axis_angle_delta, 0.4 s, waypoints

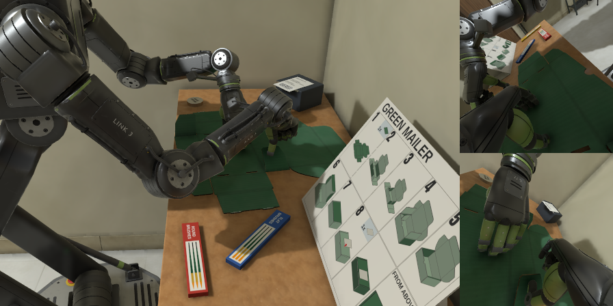R 550 -17 835, 6 10 -99, 53 84 12, 31, tips 16 15 107, 16 78 108, 6 43 74, -10 40 66, -22 39 60. L 450 73 817, 1 -1 -100, -5 100 -1, 64, tips 15 -6 124, 21 -84 126, 4 -86 125, -12 -85 122, -28 -87 109. Base. Camera 188 -946 1422, 21 83 -52, 97 -24 2

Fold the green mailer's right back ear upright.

right position: 0.1 1.1 -1.7; rotation: 0.99 -0.01 -0.14 0.6; gripper: 3.0; thumb: 0.1 0.1 0.0; index: 0.0 0.0 0.0; middle: 0.0 0.0 0.0; ring: 0.0 0.0 0.0; little: 0.0 0.0 -0.1
left position: -0.2 0.1 -1.0; rotation: 0.62 0.78 -0.05 0.9; gripper: 4.4; thumb: 0.1 -1.2 -0.1; index: 0.0 0.2 -0.1; middle: -0.1 0.1 0.1; ring: 0.0 0.0 -0.1; little: 0.0 0.0 0.0
base: 0.0 0.0 0.0
